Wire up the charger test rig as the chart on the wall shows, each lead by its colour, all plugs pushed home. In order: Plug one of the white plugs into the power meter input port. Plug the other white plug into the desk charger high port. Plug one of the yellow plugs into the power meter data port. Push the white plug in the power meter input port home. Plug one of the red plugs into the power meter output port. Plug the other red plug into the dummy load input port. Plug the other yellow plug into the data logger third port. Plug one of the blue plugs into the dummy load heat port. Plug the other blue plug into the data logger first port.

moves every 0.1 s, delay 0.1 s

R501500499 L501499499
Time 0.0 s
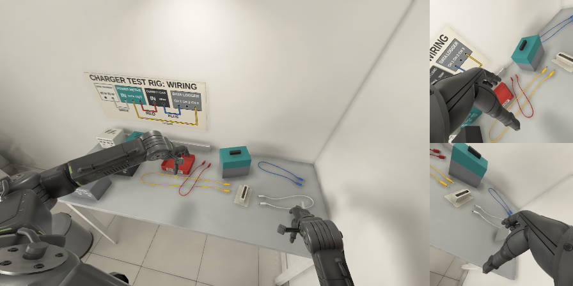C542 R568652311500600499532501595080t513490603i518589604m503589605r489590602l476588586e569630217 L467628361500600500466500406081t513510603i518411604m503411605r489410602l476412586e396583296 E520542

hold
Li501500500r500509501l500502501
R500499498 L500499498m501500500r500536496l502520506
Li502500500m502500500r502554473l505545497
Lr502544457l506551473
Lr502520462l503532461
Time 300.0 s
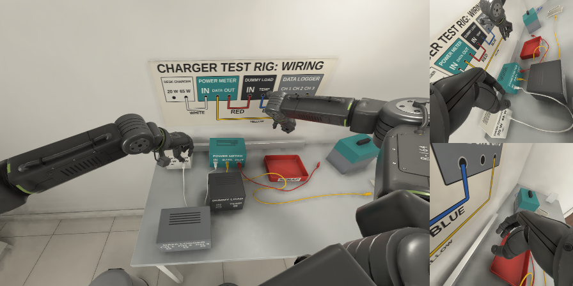C544 R567616392486591539599510512024t512521604i520558605m505558605r492534556l483533550e594553315 L475604338506600508435510425006t513474605i513448605m505463562r492466555l482467550e399564270 E477543

hold
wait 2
R504501497500502500500
R510504495500504499500
R520510492500507499500
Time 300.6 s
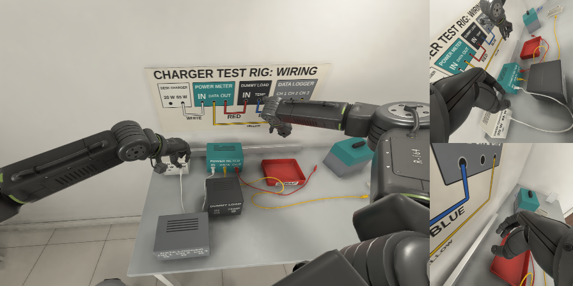C543 R566617392486591539599510512024t512521604i520558605m505558605r492534556l483533550e593553315 L475604338506600508435510424006t513474605i513448605m505463562r492466555l482467550e399564269 E477543

R529516490500510498500
R538522487500514498500e507506495
R545526485499517497500e505506496
R549528482499519497500
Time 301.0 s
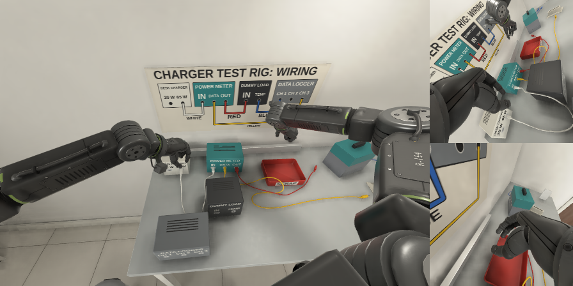C543 R575622390492591540600508502024t512521604i520558605m505558605r492534556l483533550e595555314 L475604338506600508435510424006t513474605i513448605m505463562r492466555l482467550e399564269 E477543

R551529480499519497500
R552530479500519497500
R552531480500519497500i500501500
R552532481500519497500i500500501
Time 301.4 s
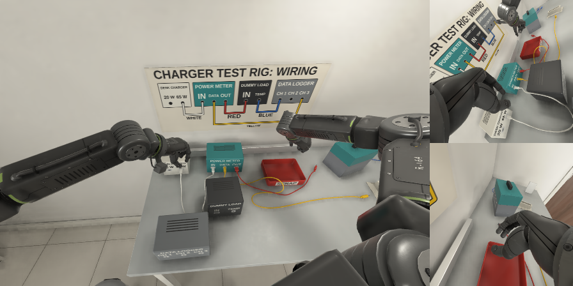C543 R592632384503592540598505480024t512521604i520558605m505558605r492534556l483533550e598558311 L475604338506600508435510424006t513474605i513448605m505463562r492466555l482467550e398564269 E477543

R551532482499519497500
R547532484499518497500i500499500
R541532487499516497500
R530533492500511497500
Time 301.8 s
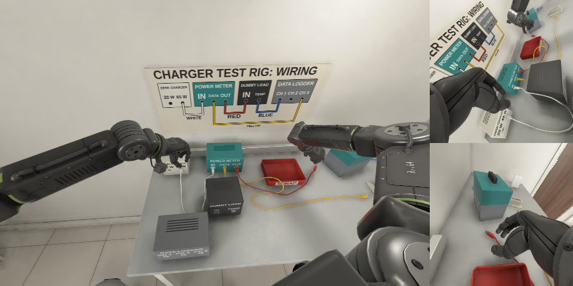C543 R610643378515592537591502459024t512521604i520558606m505558605r492534556l483533550e598563311 L475604338506600508435510424006t513474605i513448605m505463562r492466555l482467550e398564269 E477543

R520532497500507498500e478520513
R510526500
R504518500
R500509500
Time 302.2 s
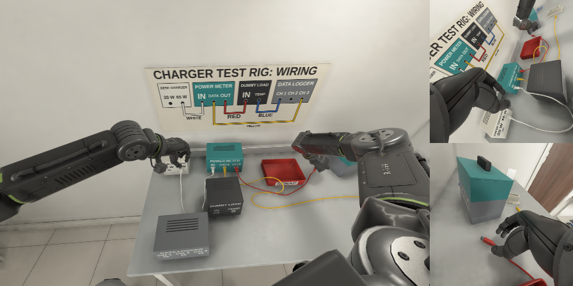C543 R619656377521591535586500449024t512521604i520557605m505558605r492534556l483533550e591570315 L474604338506600508435510424006t513474605i513448605m505463562r492466555l482467550e398564269 E477543

R499504499
hold
hold
hold
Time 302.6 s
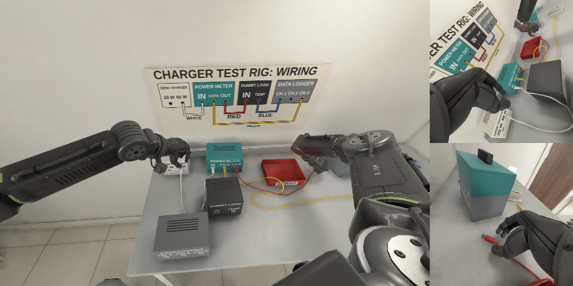C543 R619658377521591535586500449024t512521604i520557605m505558605r492534556l483533550e590571315 L475604338506600508435510424006t513474605i513448605m505463562r492466555l482467550e398564269 E477543

R502500499
R505503500500501500500
R509507502500502500500t501504499i499498499m500498499r500500499
R510511503501502500500t500501500i500499500m500499500r500499500
R509512502501502500500t501504500i500498500m500498500r500500499
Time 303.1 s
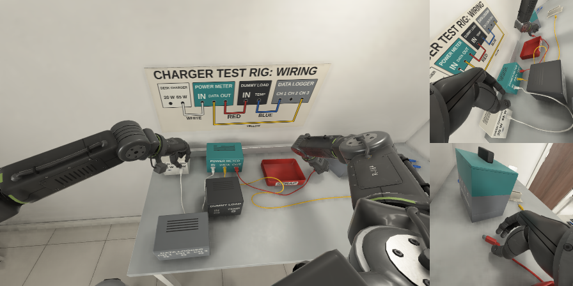C543 R620659378521592535586500449023t512522604i520557605m505557605r492534556l483533550e589573316 L475604338506600508435510424006t513474605i513448605m505463562r492466555l482467550e398564269 E477543

R505511500t501508498i500496499m500496498r500500498l500500498
R502507499t500499500i500501500m500501500r500501500l500499500
R501504498m500502501r500500501l500500501
R499502498
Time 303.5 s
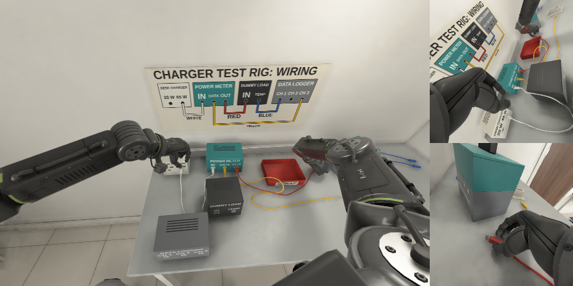C543 R623663378521591535585500447017t513526603i520555605m505555604r492534555l482533549e584579316 L475604338506600508435510424006t513474605i513448605m505463562r492466555l482467550e398564269 E477543

hold
R499499498t500499501
hold
hold
R498498498t500502500m500499500
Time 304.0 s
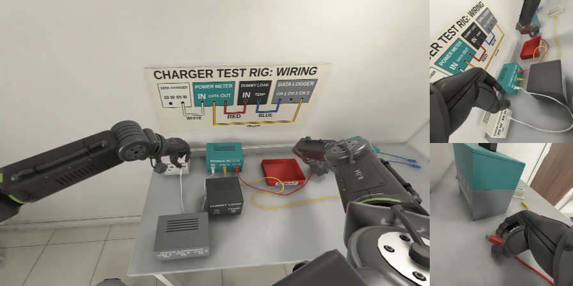C543 R623664379521591535585500447022t512522605i520557605m505557605r492534556l482533550e584579317 L475604338506600508435510424006t513474605i513448605m505463562r492466555l482467550e398564269 E477543

R496498498t501507499i500498500m500497499r500500499l500500499
Rt501513497i499494499m500493498r500500498l500500498
Rt502519494i499491498m499490497r500500497
Rt501517494i499491498m499491497l501500498
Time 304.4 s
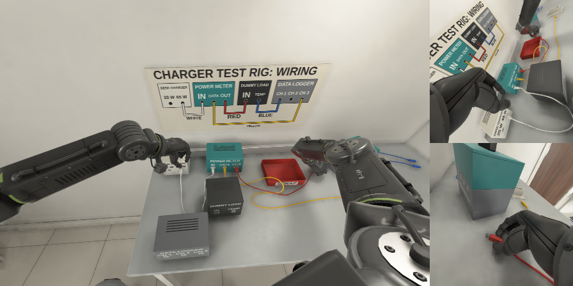C543 R622664378521591535585500447009t513531603i519553605m505552604r492534554l482533549e584579317 L475604338506600508435510424006t513474605i513448605m505463562r492466555l482467550e398564269 E477543

Rt499493502i501503501m500502501r500500502l500500501
Rt499500500i500499500m500499500r500500501l500500501
Rt500508496i499495498m500496498r500501499l500500499
Rt502516493i499491497m500492497r500500497
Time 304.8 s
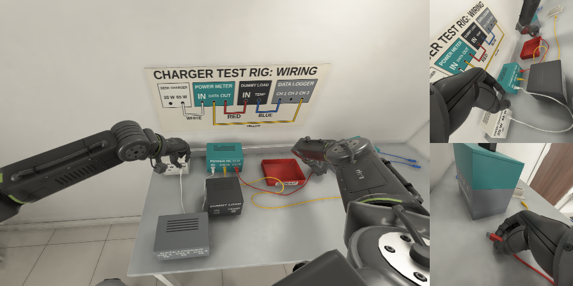C543 R622664378521591535585500447005t513533602i519551604m505550604r492534554l482533549e585579317 L475604338506600508435510424006t513474605i513448605m505463562r492466555l482467550e398564269 E477543

Rt502514494
Rt501512495r500500498l501500498
Rt501513495m500493497r500500498
Rm499492497r500500498l500500498
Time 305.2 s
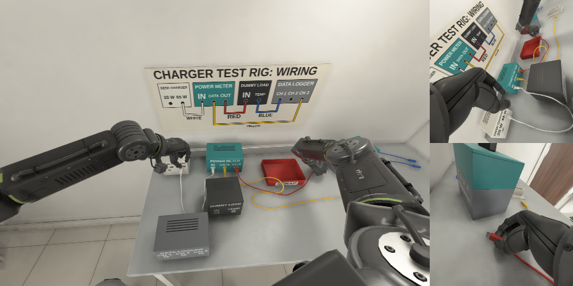C543 R622664378521591535585500447003t513534602i520550604m505549604r492534551l483533546e585579317 L475604338506600508435510424006t513474605i513448605m505463562r492466555l482467550e398564269 E477543

Rr500500498l500500498
hold
hold
R499495498t501514495i499492498r499501499l500501499
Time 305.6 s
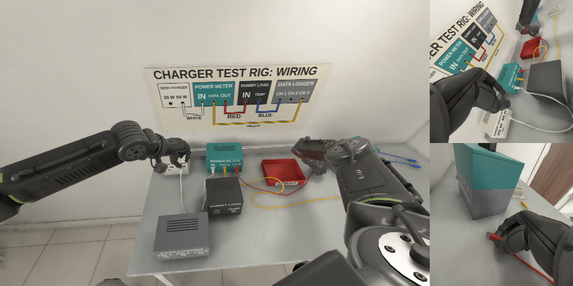C543 R622664378521591535585500447003t513534602i520550604m504549604r492534549l482533544e585579317 L475604338506600508435510424006t513474605i513448605m505463562r492466555l482467550e398564269 E477543

R499491498
R498483497
R495475496500499501500t502515494i498491497m500491496r500501499l500501499
R486464494500496503500
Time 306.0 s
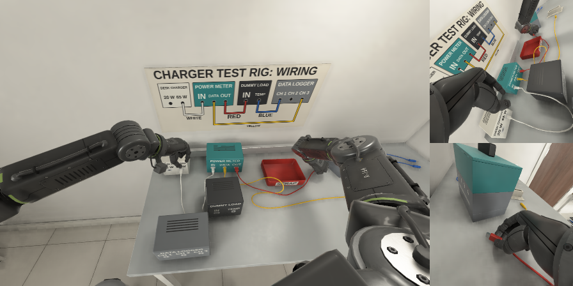C543 R622659378521591535585500447003t513534603i520550605m504549604r491535548l482534543e588574316 L475604338506600508435510424006t513474605i513448605m505463562r492466555l482467550e398564269 E477543

R476455492501493505500
R467453490502491507500
R461457488502489508500
R455468487502487509500e523480480
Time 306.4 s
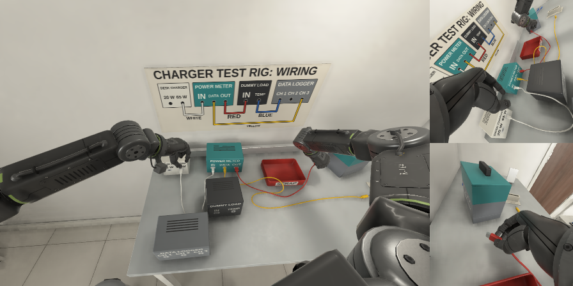C543 R614647376513592537589506454003t513534603i519550605m504549604r492535547l482535543e597565311 L475604338506600508435510424006t513474605i513448605m505463562r492466555l482467550e398564269 E477543

R449479486502485511500
R443487485502484512500
R440490484502483513500
R438493483502483513500
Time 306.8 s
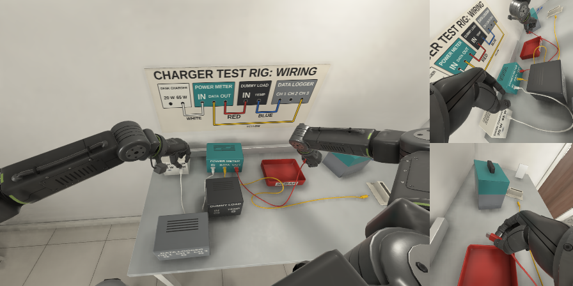C543 R593640371493591541594519472003t513534603i519550605m504549604r492535547l482535543e606560303 L475605338506600507435510424006t513474605i513448605m505463562r492466555l482467550e398564269 E477543

R438494482502483513500
R438495482502483513500t501516493r500501499
R439495482502483513500
R440495481502482513500
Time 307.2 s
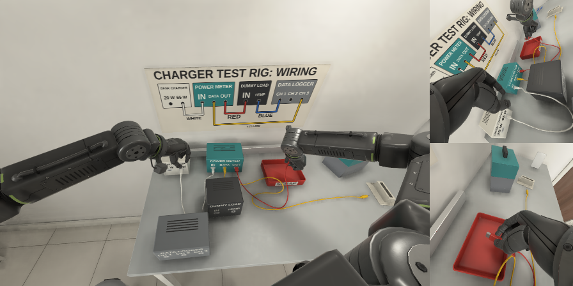C543 R572638366473588540594533491003t513534603i519550605m504549604r492536547l482535543e607559301 L475605338506600508435510424006t513474605i513448605m505463562r492466555l482467550e398564269 E477543

R442495480502482513500e499498503
R445494482502484512500
R449493485502486511500
R460495488501489508500
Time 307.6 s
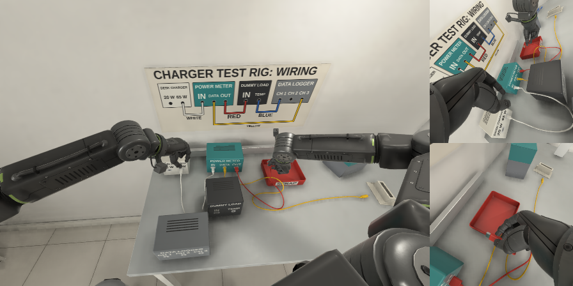C543 R555636360456582536589544508003t513534603i519550605m504549604r492536547l482535543e607558302 L475604338506600508435510424006t513474605i513448605m505463562r492466555l482467550e398564269 E477543

R472497491501492506500
R485499494
hold
hold
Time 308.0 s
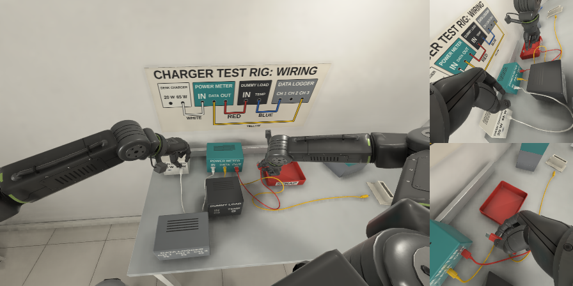C543 R546635358448579532585550516003t513534603i519550605m504549604r492536547l482535543e606558303 L475604338506600508435510424006t513474605i513448605m505463562r492466555l482467550e399564269 E477543

hold
B500500499
B498504491
Rt500516493m500491496 B495510475
B491518457
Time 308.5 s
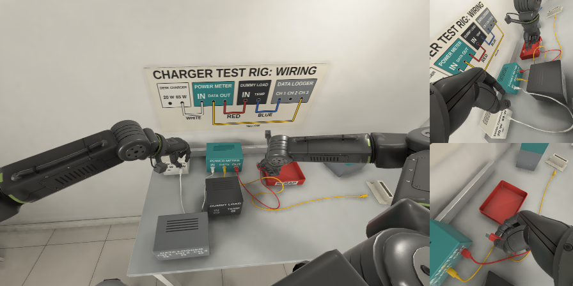C543 R546635358448579532585550516003t513534603i519550605m504549604r492536547l482535543e605558303 L475604338506600507435510424006t513474605i513448605m505463562r492466555l482467550e398564269 E477543

B489523444
B488527436
B488527434
B488526437
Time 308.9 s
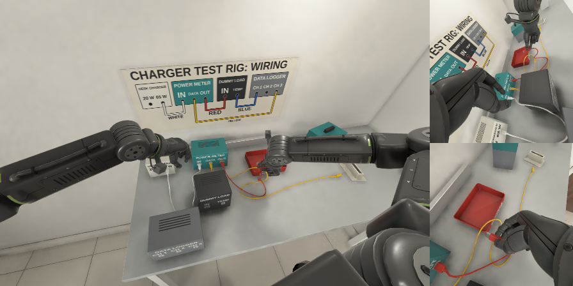C543 R546635358448579532585550516003t513534603i519550605m504549605r492536547l482535543e605559303 L474604338506600508435510424006t513474605i513448605m505463562r492466555l482467550e398564269 E477543

B489522446
B492516460
B496509477
hold
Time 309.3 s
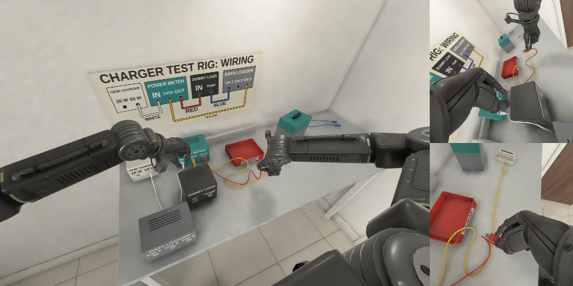C543 R546635358448579532585550516003t513534603i519550605m504549605r492536547l482535543e606559304 L475604338506600508435510424006t513474605i513448605m505463562r492466555l482467550e399564270 E477543

hold
hold
hold
hold
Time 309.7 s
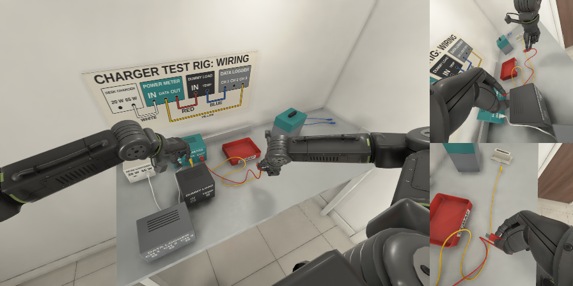C543 R546635358448579532585550516003t513534603i519550605m504549605r492536547l482535543e606558303 L475604338506600507435510424006t513474605i513448605m505463562r492466555l482467550e399564269 E477543

hold
hold
hold
hold
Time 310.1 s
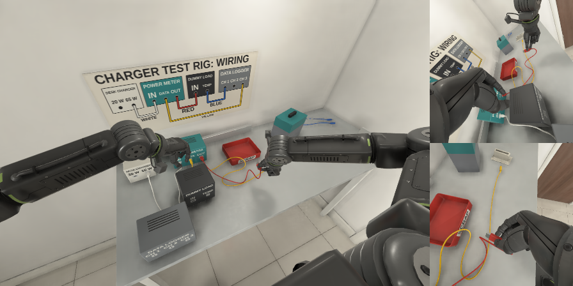C543 R546635358448579532585550516003t513534603i519550605m504549605r492536547l482535543e606559304 L475604338506600508435510424006t513474605i513448605m505463562r492466555l482467550e399564270 E477543

hold
hold
R496499496500500502500
R492499493499499504500
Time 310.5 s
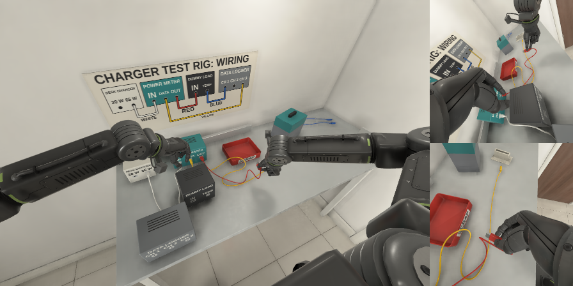C543 R546635358448579532585550516003t513534603i519550605m504549605r492536547l482535543e606559303 L475604338506600508435510424006t513474605i513448605m505463562r492466555l482467550e398564269 E477543

R484501486497498508500
R476503479496497513500
R468504472494496517500
R463505469493495520500 L500500498
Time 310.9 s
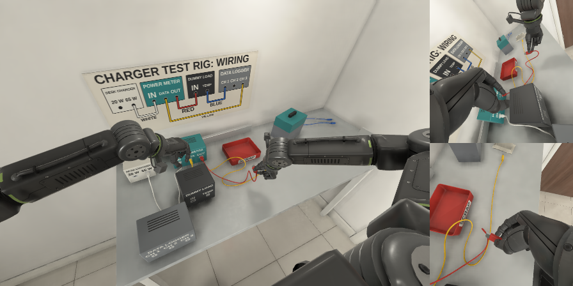C543 R539636352437573527577561516003t513534603i519550605m504549605r492536547l482535543e606559302 L475604338506600508435510424006t513474605i513448605m505463562r492466555l482467550e399564269 E477543

R459503467493494521500 L500503498
R457503467493494522500 L501509498
R456503467493494523500 L502520498
R455505467492494523500e494512505 L503531497
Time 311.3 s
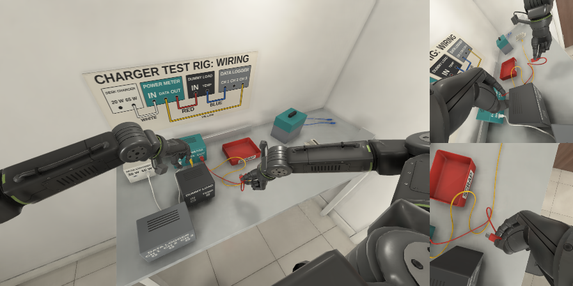C543 R526637342421559519562577515003t513534603i519550605m504549605r492536547l482535543e606560302 L475606338506600508435510424006t513474605i513448605m505463562r492466555l482467550e399565269 E477543

R455506467492494523500e494518504 L504543497
R455507467492494522500e494522504 L504550498
R456508465493494522500e492525504 L503551499
R457509465493495523500e491528503 L501546499
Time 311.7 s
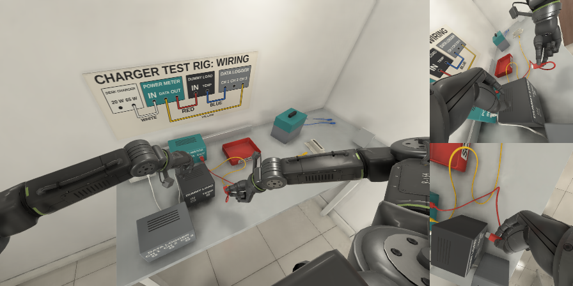C543 R509639330407535508536593510003t513534603i519549605m504549605r492536547l482535543e604568304 L476623338506600507435510424006t513474605i513448605m505463562r492466555l482467550e401574269 E477543

R458509466493495523500e489530503 L500540498
R459511469493495522500e486533503 L499535498
R466522477494495519500e483535503 L499527498
R473534487495496515500t500515494m500490495e478536505 L499518499
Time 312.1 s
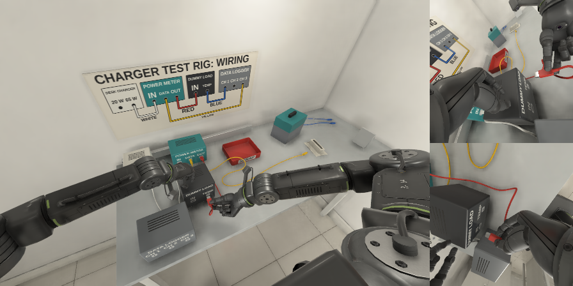C543 R496641321401514501514599504003t513534603i519549605m504549605r492536547l482535543e601575305 L476634338506600507435510424006t513474605i513448605m505463562r492466555l482467550e403579268 E477543

R476538497t502517493m500491496 L499510499
R475535504499499504500 L499507499
R477528509e475525507
R483521511e480520504
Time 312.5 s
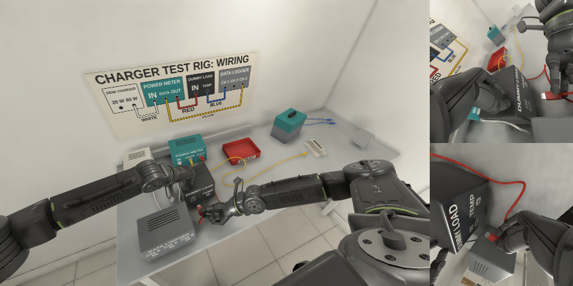C543 R488653320400503497503600501002t513534603i519549605m505549605r492536547l482535543e593586308 L476636338506600508435510424005t513473604i513448605m505463562r492466555l482467550e403581269 E477543

R491513509 Lt500502500
R496506505
Lt499502501
L500506499
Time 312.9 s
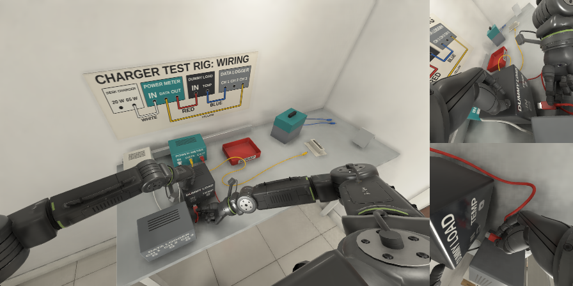C543 R484657323400503497503600501002t513534603i519550605m505549605r492536547l482535543e588591309 L476637338506600507435510424006t513474604i513448605m505463562r492466555l482467550e404581269 E477543

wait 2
Lt500503501
hold
R501500501
Lt499504501
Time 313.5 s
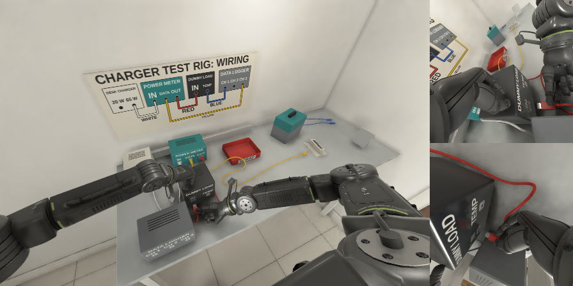C543 R484657323400504498503600501002t513534603i519550605m505549605r492536547l482535543e588591309 L476636338506600507435510424005t513473604i513448605m505463562r492466555l482467550e403581269 E477543

hold
hold
R500500500 Lt499504502
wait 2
R499501501 L500508499
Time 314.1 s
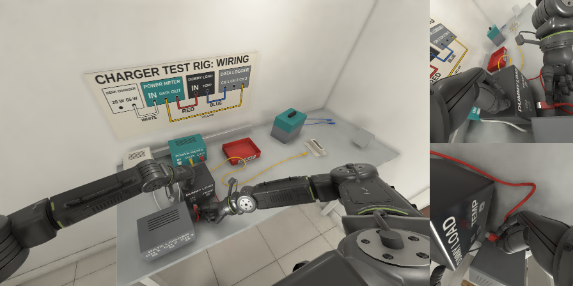C543 R485657323400504498504600501002t513534603i519550605m505549605r492536547l482535543e588591309 L476636338506600507435510424005t513473605i513448605m505463562r492466555l482467550e403581269 E477543

R499501503500499500500 L500509499t500505501
R498500506501497499500
R498499509502496499500
R498499509502495498500 Lt500506501
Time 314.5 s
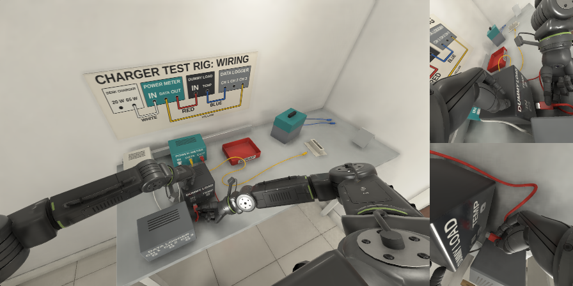C543 R484657324400504496504600502002t513534603i519550605m505549605r492536547l482535543e587591310 L476636338506600507435510424005t512473605i513448605m505463562r492466555l482467550e403581269 E477543

R498499508
hold
hold
hold
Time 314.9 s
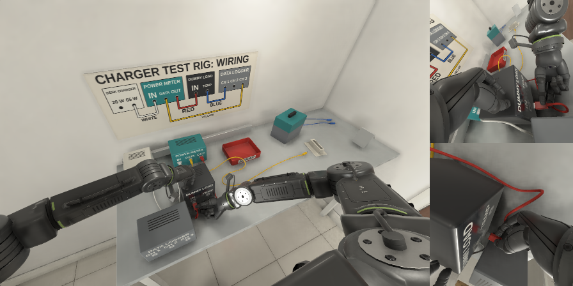C543 R484657326400505492505600503002t513534603i519550605m505549605r492536547l482535543e586591311 L476636338506600507435510424006t512474605i513448605m505463562r492466555l482467550e403581269 E477543

Lt501506501
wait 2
R500499501500499499500
R500499502499498498500 Lt501506501
R499499503499497498500 Lt501507501
R498499504499497498500
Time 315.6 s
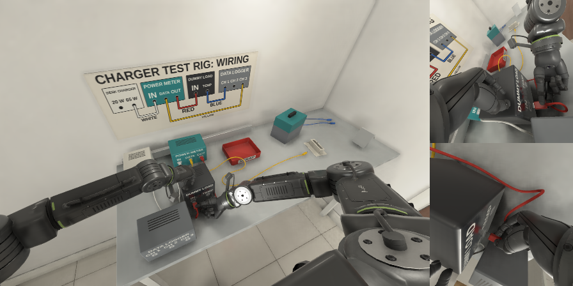C543 R484657327401506491506600503002t513534603i519550605m505549605r492536547l482535543e586591311 L476636338506600507435510424006t512474604i513448605m505463562r492466555l482467550e404581269 E477543

R498500504
R498500504
Lt501506502
R499499503t502515494
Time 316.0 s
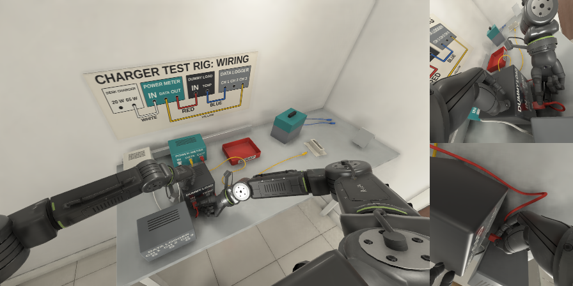C543 R483657328401508488508600502002t513534603i519549605m505549605r492536547l482535543e585591312 L476637338506600507435510424006t512474603i513448605m505463562r492466555l482467550e403581269 E477543

Rt502517493i499491497 Lt502507503
hold
hold
Rm500490496
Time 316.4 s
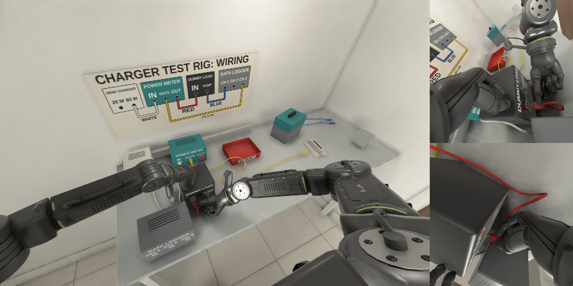C543 R483657328401508488508600502002t513534603i520549605m505549605r492536547l482535543e584591312 L476636338506600508435510424006t512474605i513448605m505463562r492466555l482467550e403581269 E477543

hold
hold
R498500502t504526486i497486494m499485492 L499510499
R498500503t505531481i497483492m499483490 L499511499
